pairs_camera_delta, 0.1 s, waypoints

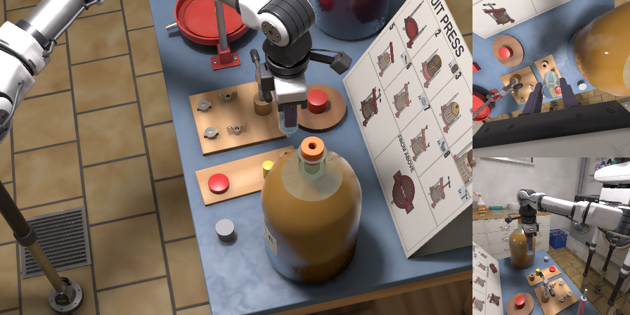R 89 -79 1335, 7 55 83, 9 82 -56, 33. Camera 1280, -7 -56 -83

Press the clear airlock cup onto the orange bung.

position x=+2 y=-20 z=-146 rotation rx=-0.1 ry=-0.2 rz=-0.1 grip=-32
